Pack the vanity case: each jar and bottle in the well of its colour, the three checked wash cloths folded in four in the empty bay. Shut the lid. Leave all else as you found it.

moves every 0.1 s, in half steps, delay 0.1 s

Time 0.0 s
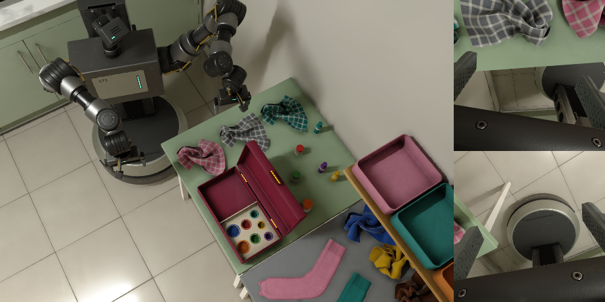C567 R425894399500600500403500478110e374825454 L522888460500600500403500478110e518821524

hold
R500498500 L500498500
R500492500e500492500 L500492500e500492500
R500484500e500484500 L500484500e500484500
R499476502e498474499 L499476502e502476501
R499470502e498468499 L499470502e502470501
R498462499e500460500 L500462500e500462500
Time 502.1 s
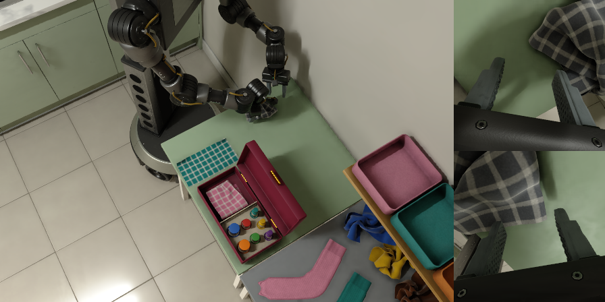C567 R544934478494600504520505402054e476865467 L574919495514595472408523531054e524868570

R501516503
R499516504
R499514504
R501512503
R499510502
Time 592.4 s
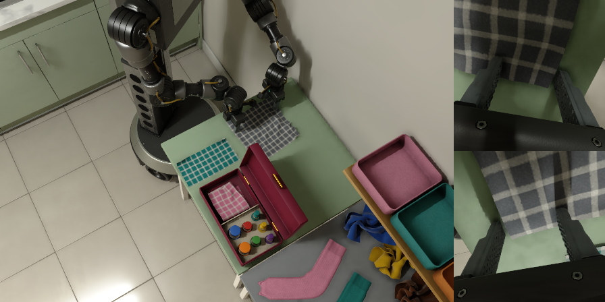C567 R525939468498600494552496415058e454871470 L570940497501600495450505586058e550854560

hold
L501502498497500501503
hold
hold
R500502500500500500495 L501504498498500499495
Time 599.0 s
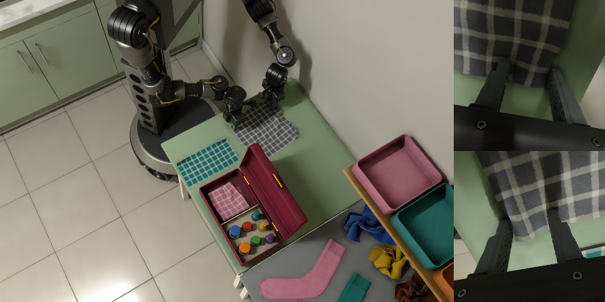C567 R525939468498600494552495415039e453872470 L569940497501600495449504586042e550854560

R500502500499500502497 L501504498498500499493
R500502500499500502497
hold
R501502498500500500497 L501504498498500499504
R501502498500500500490
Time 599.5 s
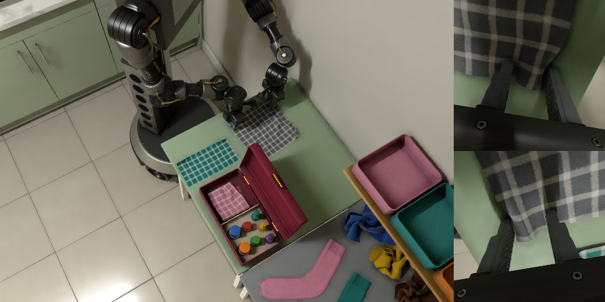C567 R525939468498600493552495415036e454871469 L569940497501600495449505586035e550854560

R501502498500500500505
R500502500500500500510 L502504501500500500497
L502504501500500500509
R502502501500500500497
hold
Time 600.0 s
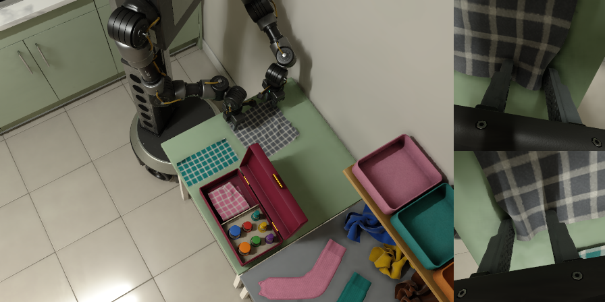C567 R525939468498600494552496415034e454871470 L570940497501600495449504586035e550854560

hold
R503502499500500500496 L502504501498500499494
hold
hold
hold
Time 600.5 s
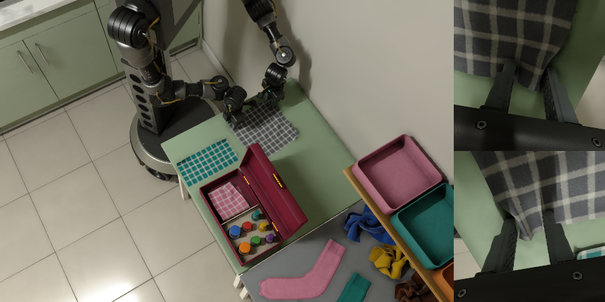C567 R525940468498600494552496415029e454871470 L569940497501600495449505586030e550855561

R501502498500500500494 L501504498500502500494
hold
hold
L503502499498500499497
R500502500500500500494 L503502499498500499493
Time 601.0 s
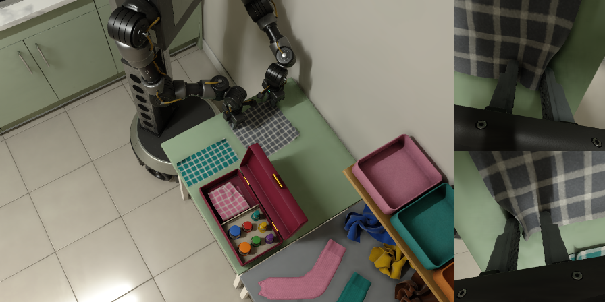C567 R525940468498600494552496415024e454871470 L569940497501600495450505586022e550854560

hold
hold
hold
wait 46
R500502500500500500494 L500502500500500500494
hold
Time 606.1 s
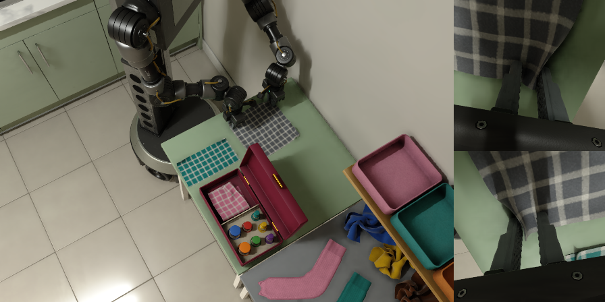C567 R525940467498600493552495415018e454872470 L570940497502600495450506586018e550855561

hold
L500504500
R500502500500500500496 L500504500502500501495
hold
R500502500500500500497
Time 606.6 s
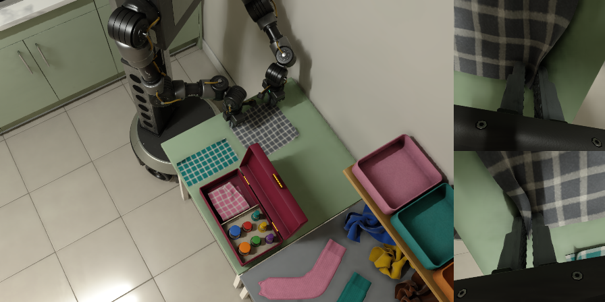C567 R525939468498600493552495415008e453872470 L570940497502600495450505586011e550855561

L499504502
L499504502500500500494
hold
hold
R500502500502500501490
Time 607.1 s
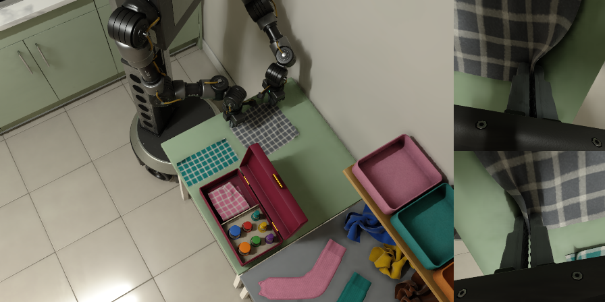C567 R525939468499600493552495415005e453872470 L570940497502600494450506586003e550855561

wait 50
L499502502
R500500500
R500498500 L499500502
R500496500 L499496502
R498490499498500499500 L497490501499500502500
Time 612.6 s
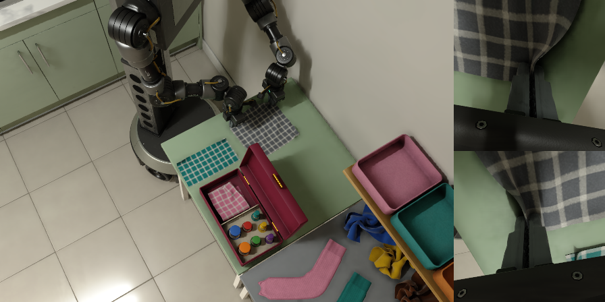C567 R525939468498600494552496415003e453872470 L570940497502600495450506586003e550855561

R495486497498500496500 L495484497497500501500
R492480494496500495500 L492480494494498498500
R489478495496500495500 L490478493494498498500
R488476496497500493500 L489476492493498500500
R488476496497500493500 L490474490491500499500
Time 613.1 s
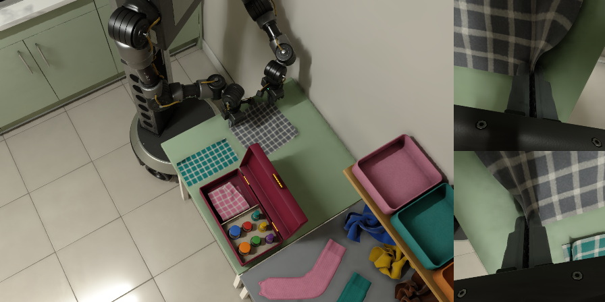C567 R524935467501600491552492415003e451872464 L568936496502600491449509586003e549856563

R489478495497500493500 L489478492
R491482496496500495500 L490482493494500498500
R492488497498498496500 L495488494
R495492497 L497492498497498501500
hold
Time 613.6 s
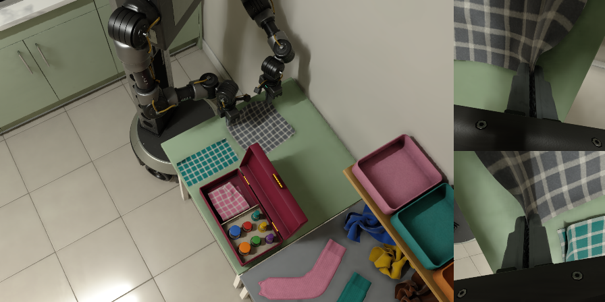C567 R521930466507599489552487416003e446872457 L566931494503599486449514585003e548857566

hold
hold
hold
Le487508501
Le462520498
L498500499e445528496
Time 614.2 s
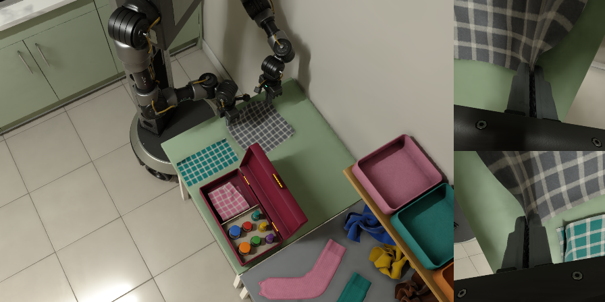C567 R521930466507599489552487416003e446872457 L566930494503599485448514584003e547858566

Le439528494
Le439528494
Le439524494
Le443520494
Le446516497
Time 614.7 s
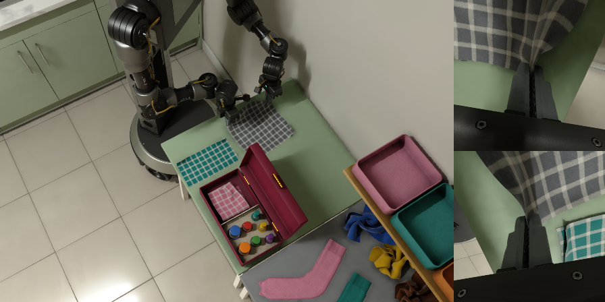C567 R521930466507599489552487416003e446872457 L566930494502599485448514584003e532865564

L500500500499500497500e451514497
Le458512498
hold
hold
hold
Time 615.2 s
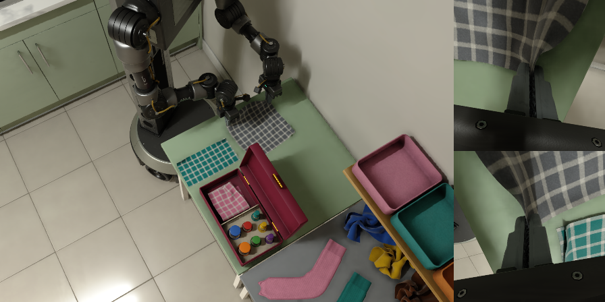C567 R521930466507599489552487416003e446872457 L565930494503599485448514584003e521868563

hold
hold
hold
R500496500499500497500 L499494502498500499500
R500488500501500496500 L499488502497500498500
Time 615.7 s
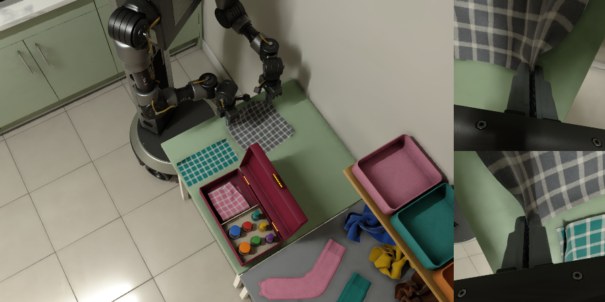C567 R521930466507599489552487416003e446872457 L566930494503599485448515584003e521868563

R497480501505498493500 L497480501496500495500
R496470502507498490500 L496470499494500491500
R494460501510498485500 L494460498491498489500
R496452499511496484500 L493452500488498486500
R494448501513496482500 L493446500486498485500
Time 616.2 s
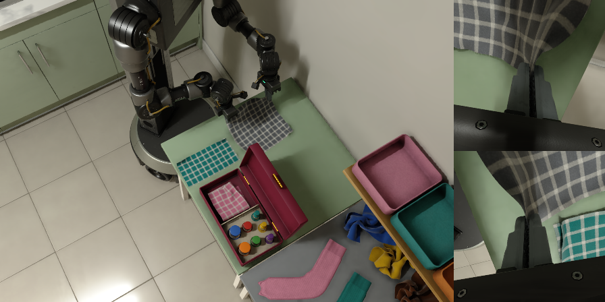C567 R520922466516599495552487416003e441872456 L565923494510597479449523583003e517869566

R494446501511496481500 L493446500486498485500
R494444498508496481500 L494444498488498486500
R495444497505496482500 L493444500488496486500
R497444498500496483500e477494467 L493444500488496489500
R497444501494498484500e486488412 L493446500488498489500
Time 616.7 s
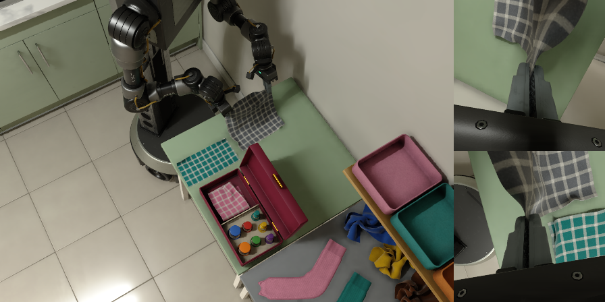C567 R519908465532595503553485417003e430872463 L563908494523592468451539578003e513871574

R497444501487498484500e503472349 L494446501490500490500
R497442501484496484500e531448312 L494444501489498492500
R494446501486496485500e562428312 L493446500490498493500
R492448504486498488500e577424354 L496448499490500493500
R491448506485498490500 L496450502490500493500
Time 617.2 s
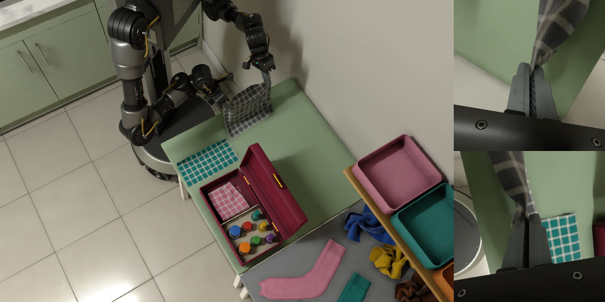C567 R518894465545589492552467421003e436861423 L561894494530587460453550573003e508872576

R489446505482498487500 L494448505490498493500
R489454505485498490500 L495452504492498494500e480502494
R494462498487500491500 L494460501493498495500
R497474498490500493500 L496472499495500497500
R501482498492500494500 L498482499497500498500
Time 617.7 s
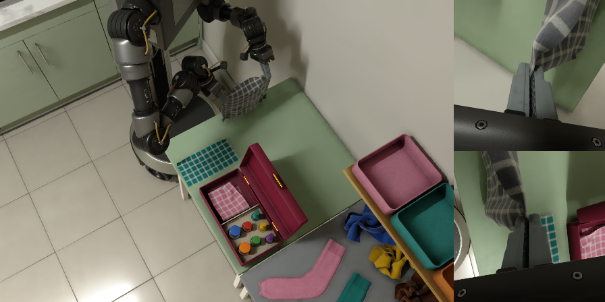C567 R516882466554582481548452427003e451850408 L560882494535582454455557569003e501872574

R502490501 L500492500498500499500
hold
hold
hold
hold
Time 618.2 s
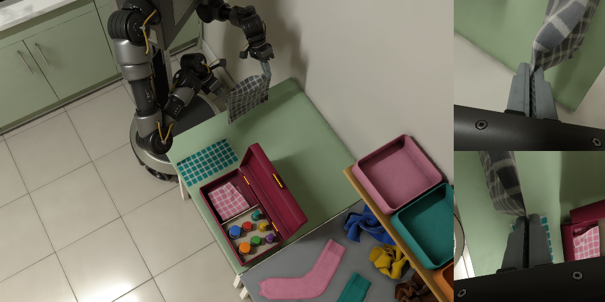C567 R516880466555581479548449428003e453849408 L560880495535581453456559568003e500872573

hold
hold
R500500500
hold
hold
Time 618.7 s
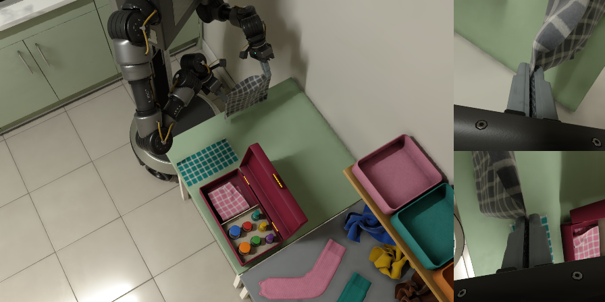C567 R516880466555581479548449428003e453849408 L560880494535581453456559568003e500872573

hold
hold
hold
hold
hold
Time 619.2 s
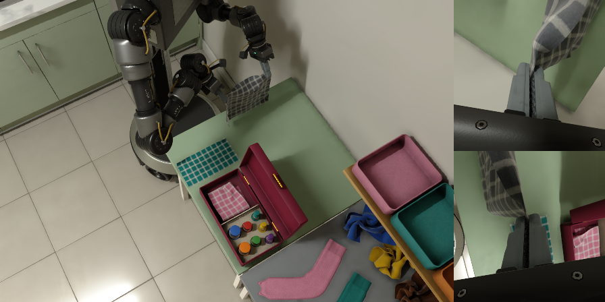C567 R516880466555581479548449428003e453849408 L560880494535581453456559568003e500872573

hold
hold
hold
hold
hold
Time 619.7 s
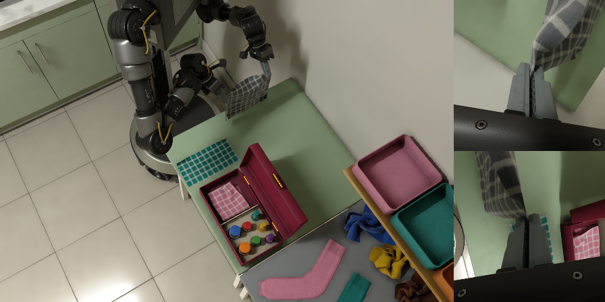C567 R516880466555581479548449428003e453849408 L560880494535581453456559568003e500872573

hold
hold
hold
hold
hold
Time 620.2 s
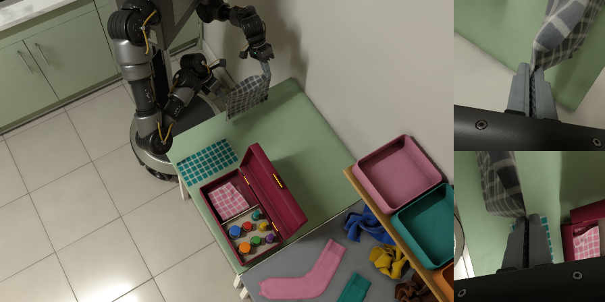C567 R516880466555581479548449428003e453849408 L560880494535581453456559568003e500872573

hold
hold
hold
Le506500509
Le513502516
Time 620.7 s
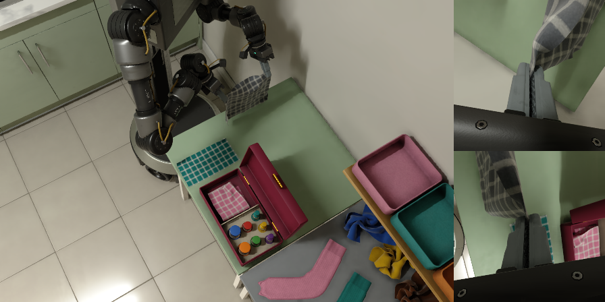C567 R516880466555581479548449428003e453849408 L560880494535581453456559568003e500872573

Le512502518
R500504500498502499500 L502502501500502500500
R500508500497502501500 L501506498501502503500
R501514498494504501500 L502514494502504504500
R502520494494506501500 L504520491503506507500
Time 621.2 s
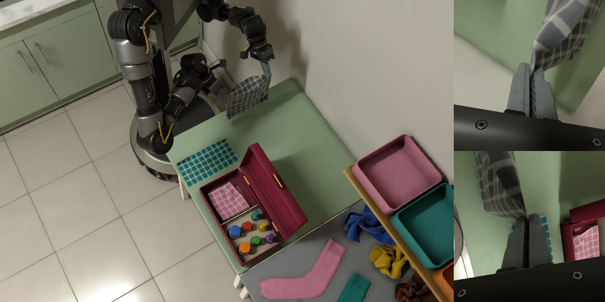C567 R516881466554581478547449428003e454849408 L560881494534582453456558569003e500872574

R506524487495508504500 L509526487504506508500
R513528482497508505500 L512528479504504508500
R516528477497506505500 L518528474505502503500
R518526471498504506500 L521526470503502502500
R520526468500504507500 L523526470503502502500
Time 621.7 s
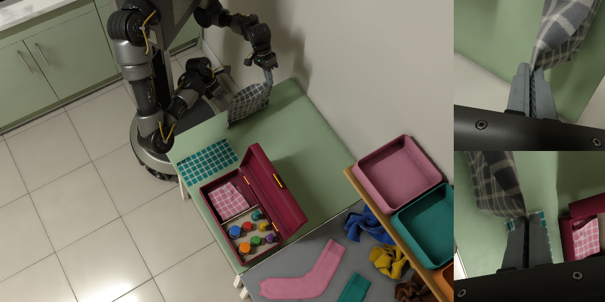C567 R519888461550582471545447428003e455850409 L563888489528585455456553573003e499871566

R518528467501504506500 L520526468503500502500
R517528468501502506500 L517530468503500502500
R519530469501502506500 L519532469503500502500
R519530472501502506500 L518532471503500502500
R519532472501504506500 L518530471503500502500
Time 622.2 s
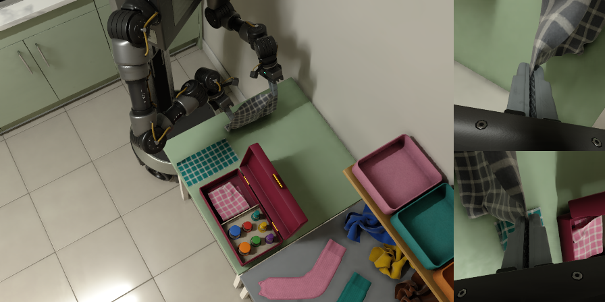C567 R524896453544585471546451426003e448853411 L568896481526587458455549574003e510870564

R519532472500504507500 L518532471503500502500
R518532471500504507500 L518532471503500502500
R518532471500502507500 L518534471503500502500
R517534473501502506500 L517532473503500502500
R517534473500504507500 L517532473503500502500
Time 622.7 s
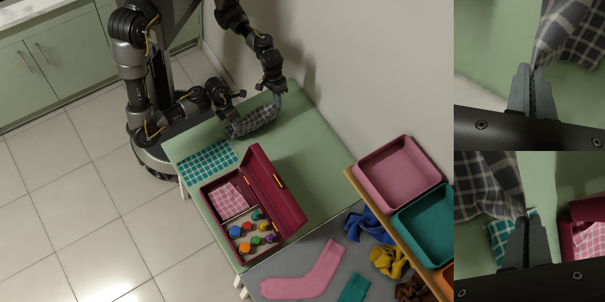C567 R528904446537588471547455424003e442860421 L573905473524589461454546576003e520867561

R515534474500504507500 L517532473505500503500
R517532473500504507500 L517534473
R515532474500502507500 L515532474503500502500
R515526479499502504500 L513528478
R510522485499502504500 L511520481502500501500
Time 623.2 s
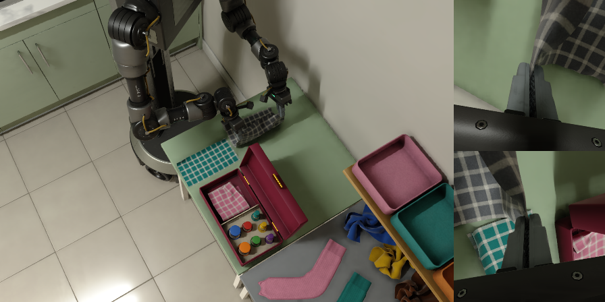C567 R532913439531590470548459423003e441865431 L577913466522591464453542578003e527864554

R506514487 L508514489502500501500
R503510492501500503500 L505508493
hold
hold
hold
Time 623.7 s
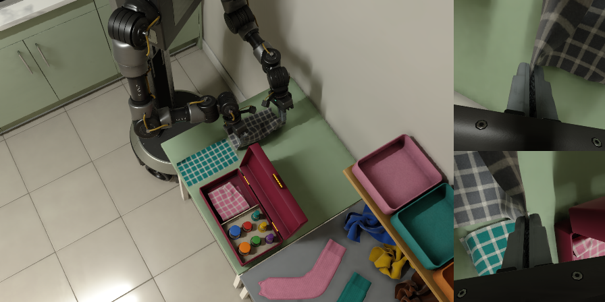C567 R534916437529591470548460422003e443866434 L578916464521591465453541578003e530861551

L500500500
hold
R499500502 L500500500
R498502506 L499502504
R495502511 L496504509502500501500
R493504517502500501500 L494504515
R490508525 L492506521502500501500
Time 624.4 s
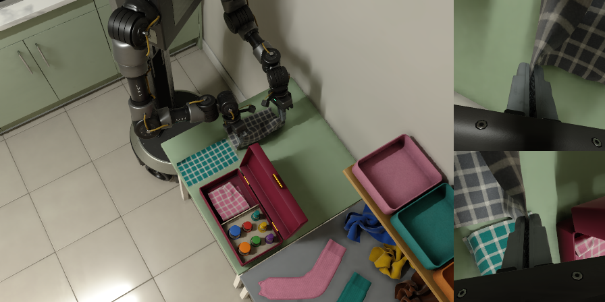C567 R533916438529591470548459422003e443866433 L578917465521591465453540578003e529862551

R487512532 L491512528502500501500
R486514534502500501500 L488516531
R485516536504500501500 L487516530502500501500
R483520535 L487520530
R483522535503500499500 L491522528503500499500
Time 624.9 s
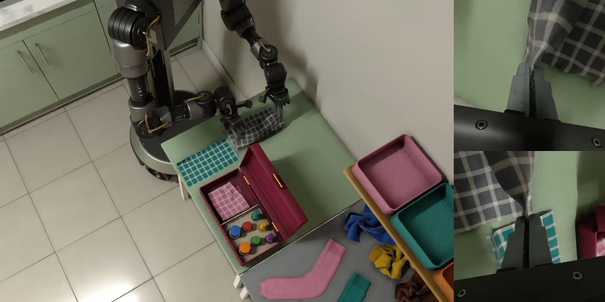C567 R530920446528592472548462421003e443866433 L575920472520592466452539579003e527865557

R486526531503498499500 L489526526504500501500
R487526530 L490526525
R488528528504500501500 L490530525503500502500
R489530526506500499500 L491534523
R487534525506498499500 L492534519503500502500
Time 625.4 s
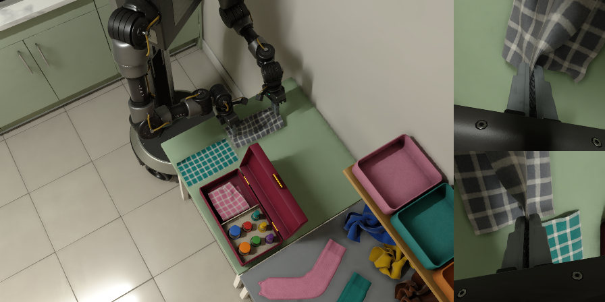C567 R526927454528593475549464421003e443865432 L573927479519593469452536580003e525867562

R489534519504498501500 L490534518503500502500
R490534518504500501500 L493532514503500502500
R493528514506500499500 L495528511503500502500
R494520508 L497520508
R497514505 L497512505502500501500
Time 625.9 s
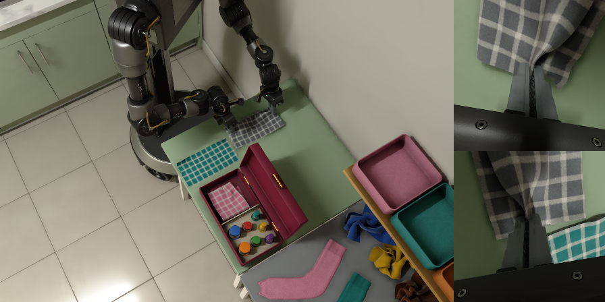C567 R524935459529593479549467420003e441867436 L571935482517594472451533581003e525867564

R498508503502500501500 L498508503
hold
hold
hold
R500500500500500500515 L500500500500500500515
hold
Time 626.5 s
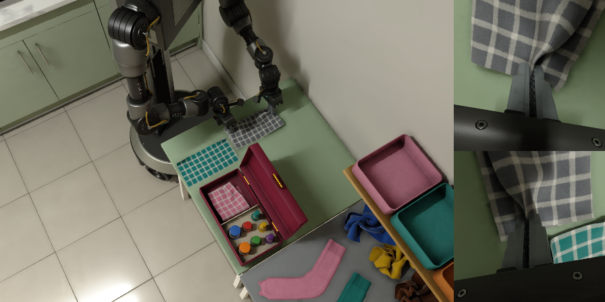C567 R524936459528594480549468419003e440867437 L570937483517595472451533581003e525867564

hold
hold
R500500500500500500491 L500498500500500500491
hold
L500500500
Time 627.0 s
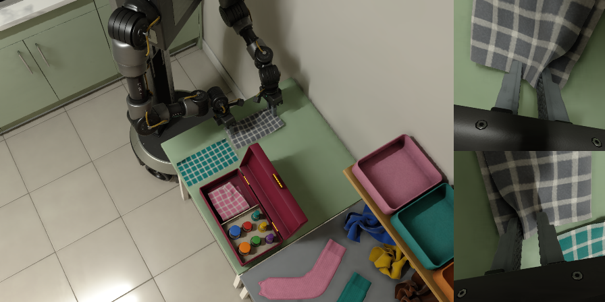C567 R524936459528594480549468419014e440867437 L570937483517595472451533581018e525867564

hold
hold
hold
R500500500500500500507 L499500502500500500507
R499502502
R497502505501500503511 L497502505502500501510
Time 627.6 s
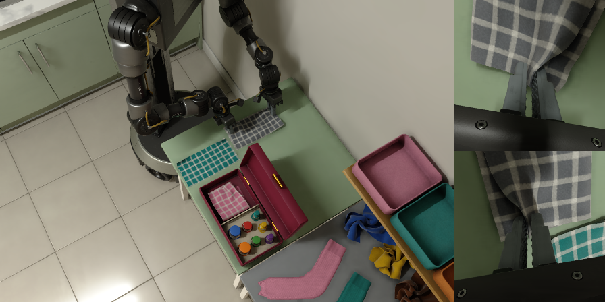C567 R524937459528594480549468419010e440867437 L570937483517595472451533581010e525867564

R494502508 L494504508
R493502510501500503500 L495504511503500502500
R491502513502502504500 L493504514
R489502516502502504500 L490502515503500502500
R487502518502500504500 L486504520
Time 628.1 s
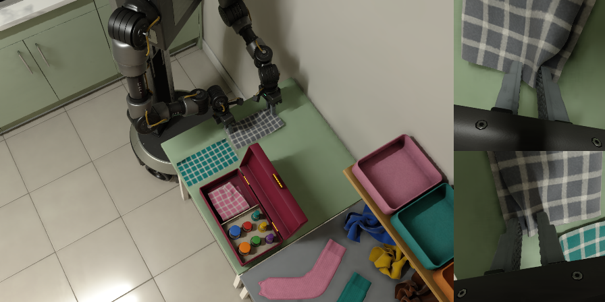C567 R522937461526595481550470419018e440868439 L569938485516595474450530581018e524867565

R487502518501500503500 L489502519502500501500
R489502519501500503500 L489502519502500501500
R487500518 L487500518
R486498520502500501500 L486498520502500501500
R489494516501500498505 L489494519502500501505
